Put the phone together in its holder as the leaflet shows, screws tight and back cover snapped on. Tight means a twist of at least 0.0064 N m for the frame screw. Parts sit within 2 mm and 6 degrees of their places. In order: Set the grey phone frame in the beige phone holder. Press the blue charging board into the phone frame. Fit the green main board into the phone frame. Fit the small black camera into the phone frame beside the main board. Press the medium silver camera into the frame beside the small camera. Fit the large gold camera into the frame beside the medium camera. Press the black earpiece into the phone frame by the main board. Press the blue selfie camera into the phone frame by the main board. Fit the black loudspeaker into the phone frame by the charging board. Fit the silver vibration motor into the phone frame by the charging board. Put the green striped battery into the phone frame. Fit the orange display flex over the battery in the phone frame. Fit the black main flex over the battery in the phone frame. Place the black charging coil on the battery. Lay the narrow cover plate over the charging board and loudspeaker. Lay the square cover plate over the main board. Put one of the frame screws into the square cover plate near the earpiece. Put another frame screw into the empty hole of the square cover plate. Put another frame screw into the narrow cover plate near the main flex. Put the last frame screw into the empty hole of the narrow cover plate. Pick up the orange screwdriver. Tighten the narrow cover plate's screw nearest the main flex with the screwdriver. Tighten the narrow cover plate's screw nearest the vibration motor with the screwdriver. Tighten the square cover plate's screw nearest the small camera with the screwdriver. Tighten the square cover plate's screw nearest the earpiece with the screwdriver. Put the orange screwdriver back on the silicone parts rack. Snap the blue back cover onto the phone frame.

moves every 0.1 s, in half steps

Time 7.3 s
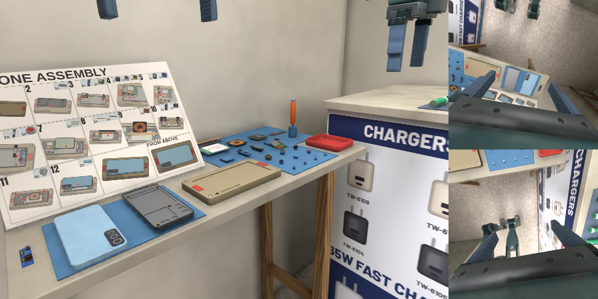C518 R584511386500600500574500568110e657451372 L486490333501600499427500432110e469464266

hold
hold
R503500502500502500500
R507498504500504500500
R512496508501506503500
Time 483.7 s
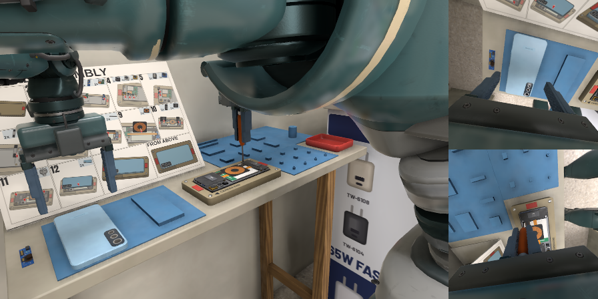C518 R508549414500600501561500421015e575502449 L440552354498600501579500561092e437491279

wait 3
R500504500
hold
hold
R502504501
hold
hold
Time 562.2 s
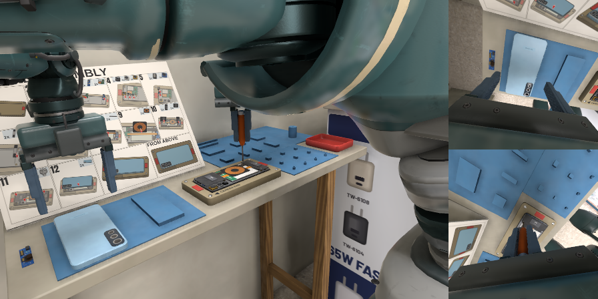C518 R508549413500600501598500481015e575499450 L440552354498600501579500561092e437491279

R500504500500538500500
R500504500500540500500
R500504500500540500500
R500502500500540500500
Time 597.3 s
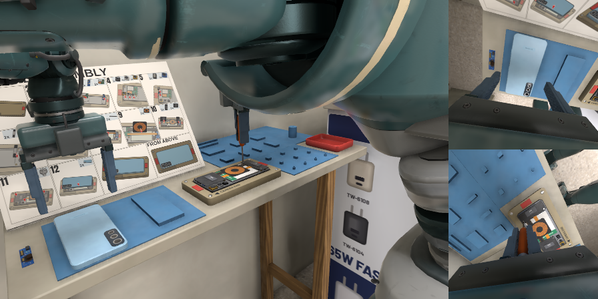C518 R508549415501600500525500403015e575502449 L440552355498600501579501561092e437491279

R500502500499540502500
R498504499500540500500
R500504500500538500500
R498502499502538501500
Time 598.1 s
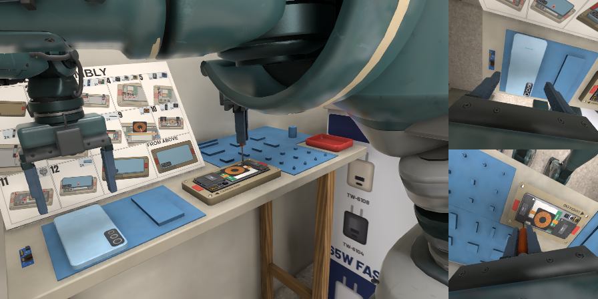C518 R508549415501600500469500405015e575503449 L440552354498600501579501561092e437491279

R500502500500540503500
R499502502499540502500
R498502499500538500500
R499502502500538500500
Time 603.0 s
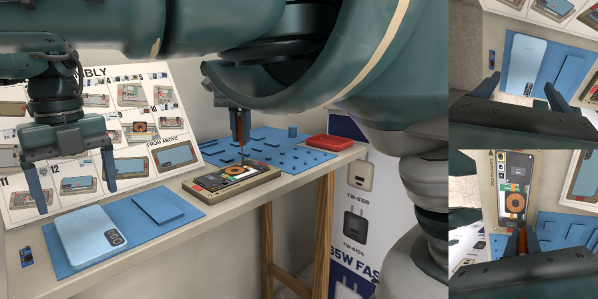C518 R510549414500600499416501555015e574510447 L440552355498600501579500561092e437491279

hold
hold
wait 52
R500500500500494500500
R500500500500490500500e502486504
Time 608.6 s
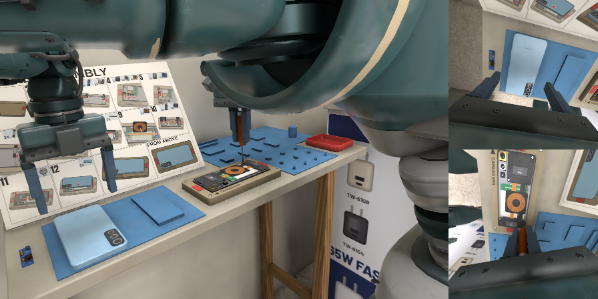C518 R510549414501600499414501551015e574510447 L440552355498600501579500561092e437491279

hold
R500500500500498500500
R500498500e500492503
R500496500500498500500
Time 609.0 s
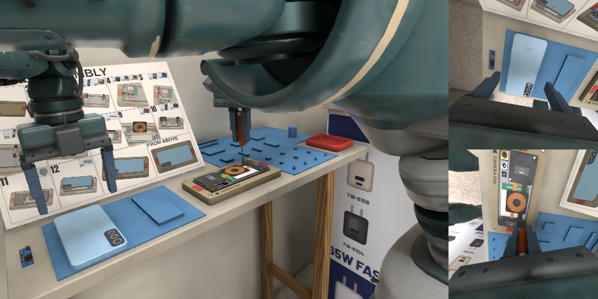C518 R510549414501600499413501550015e574507447 L440552355499600501579501561092e437491279

R500494500500488500500
R501492498500478500500e502486504
R506492492500468500500
R514492485502464501500
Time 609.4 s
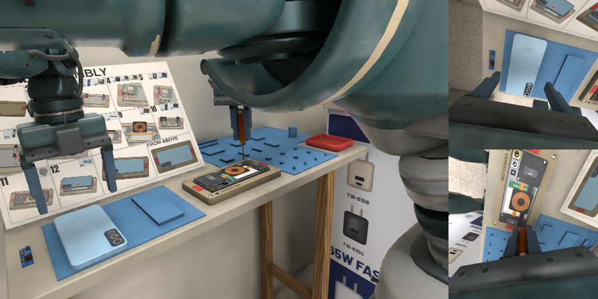C518 R510547413500600500406501533015e574505448 L440552355499600501579500561092e437491279

R520496473500462500500
R529500464500462500500
R533500460500460500500
R531500461500460500500e504488505
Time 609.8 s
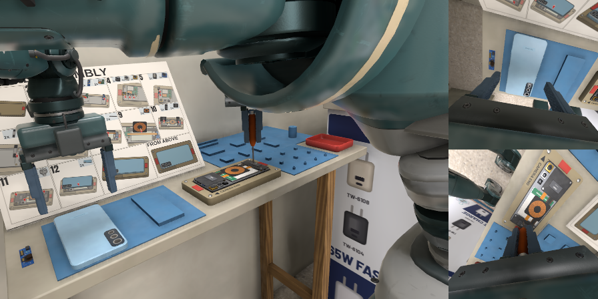C518 R516547406500600500400500505015e575505448 L440552355499600501579500561092e437491279

R526502469498460499500e502474507
R516502479498456499500
R507500490498434499500
R502502497500410500500
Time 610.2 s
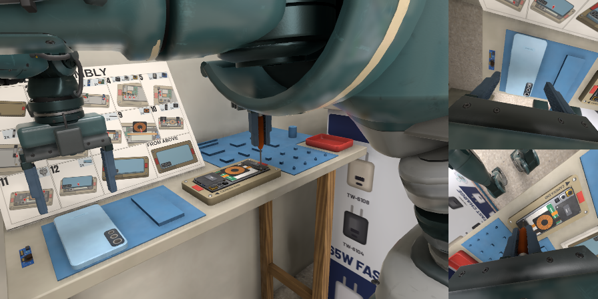C518 R519548403501600500404501472015e575501449 L440552355498600501579500561092e437491279

R500500500500398500500
R500500500500396500500
R500500500500394500500
R500500500499394502500
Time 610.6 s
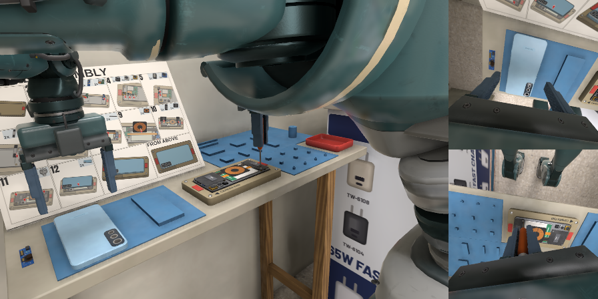C518 R518548403501600500450501414015e575500449 L440552355498600501579500561092e437491279

R500500500499394502500
R500500500500394500500
R499500502500394500500
R497500500500394500500
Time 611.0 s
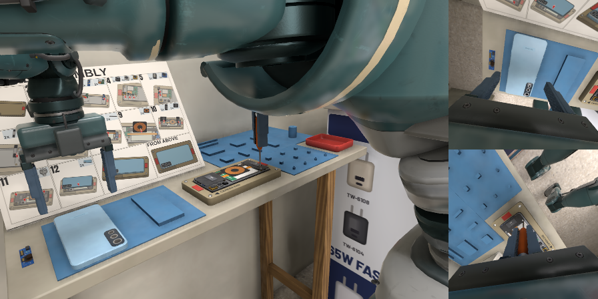C518 R517548402500600500534500406015e575499450 L440552354499600501579500561092e437491279

R500500500500394500500
R501500498500394500500
R500500500500392500500
R499500502500394500500e500486500
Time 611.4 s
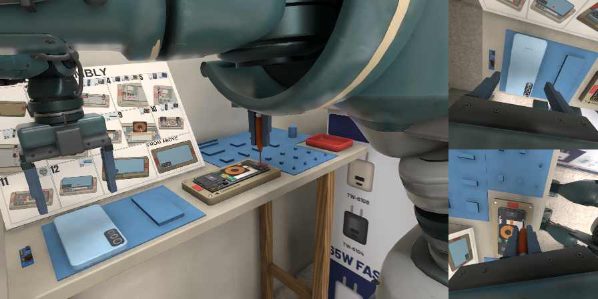C518 R517548401500600500590500457015e575497450 L440552355498600501579500561092e437491279

R500498500500394500500
R500498500500394500500
R500502500500394500500
R500500500500394500500
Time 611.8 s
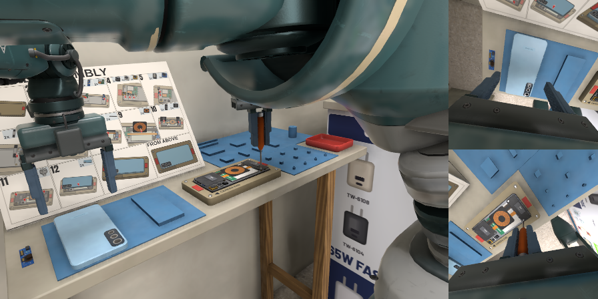C518 R518548400500600500594500533015e575495450 L440552355499600501579500561092e437490279

R500500500500394500500
R500498500500394500500
R500500500500394500500
R500500500500394500500
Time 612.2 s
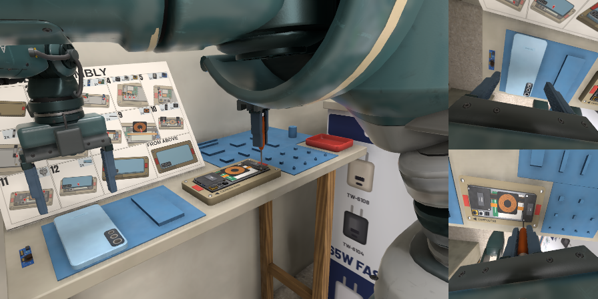C518 R519548400500600500545500589015e575494450 L440552355499600501579500561092e437490279

R500500500500394500500
R500500500500398500500
R497502500500422500500
R496504502500450500500
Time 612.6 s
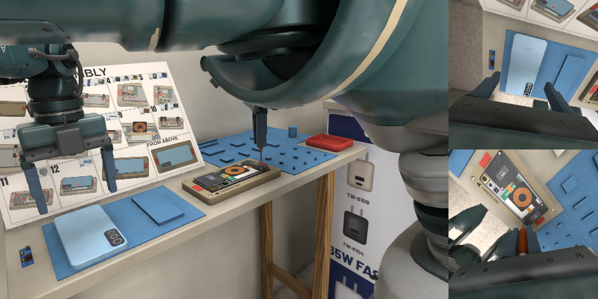C518 R519548401500600499482500598015e575493450 L440552355498600501579500561092e437490279

R497504500500468500500
R500502500500478500500
hold
hold
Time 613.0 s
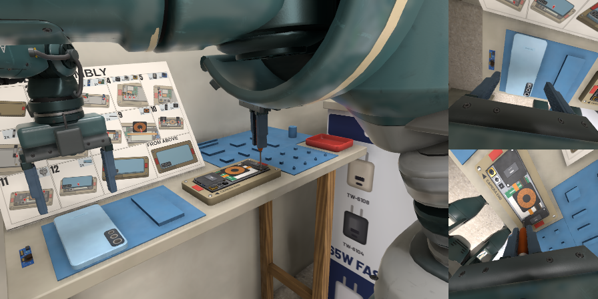C518 R519548401500600499469500595015e575494450 L440552355498600501579500561092e437490279

R499500502500500500500
hold
R500500500
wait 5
R502502501
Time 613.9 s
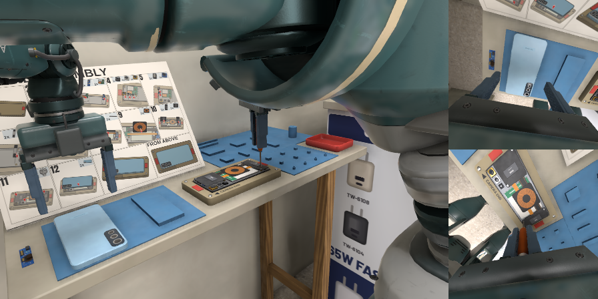C518 R519548401500600499469500595015e575494450 L440552355498600501579500561092e437490279

R503502500
R503502500500506500500
R500502500500516500500
R500502500500522500500
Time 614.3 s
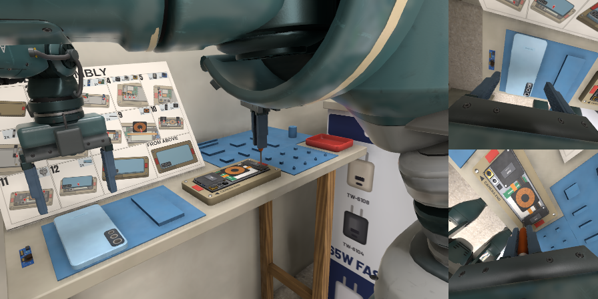C518 R519549401499600499476500597015e576494450 L440552355498600501579500561092e437490279

R500500500500526500500
R501500498500526500500
R501500498500526500500
R502502501500526500500
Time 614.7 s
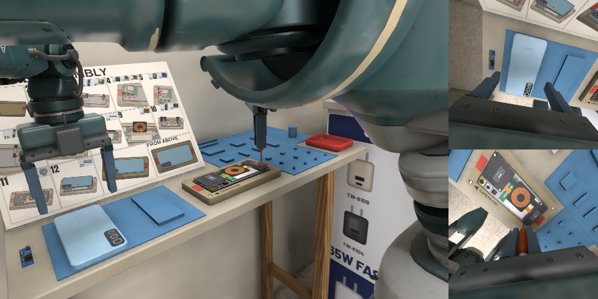C518 R519549401499600500495500600015e576494450 L440552355499600501579500561092e437490279

R502500501500526500500
R500500503498526499500
R500502503500526500500
R499502502500526500500
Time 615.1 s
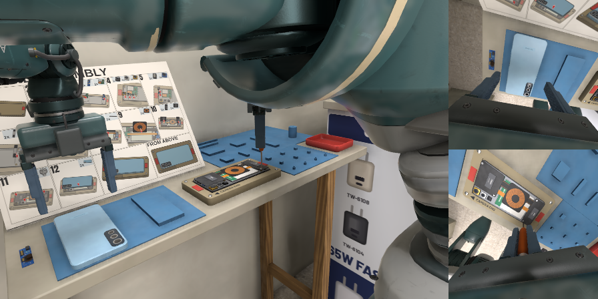C518 R519549401499600500514501599015e576495450 L440552355498600501579500561092e437490279

R499502502500524500500
R499500502500524500500
R496500502500526500500
R497500500500526500500
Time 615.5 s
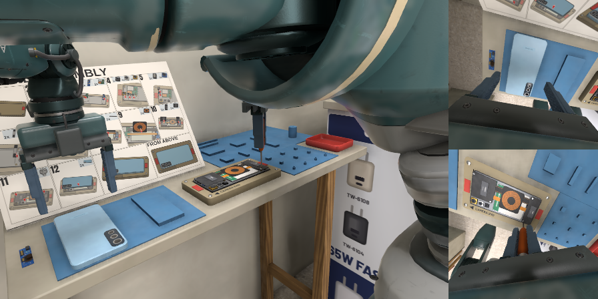C518 R519549401500600499533501595015e576495450 L440552355498600501579501561092e437490279

R498502499502526501500
R500502497500526500500
R500500497500526500500
R501500498500526500500
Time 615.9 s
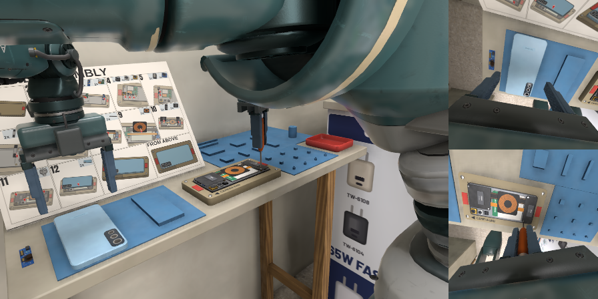C518 R518549401500600500550500586015e576495450 L440552355498600501579501561092e437490279

R501502498500524500500
R500500500498524499500
R502500501498526499500
R502502501499526502500
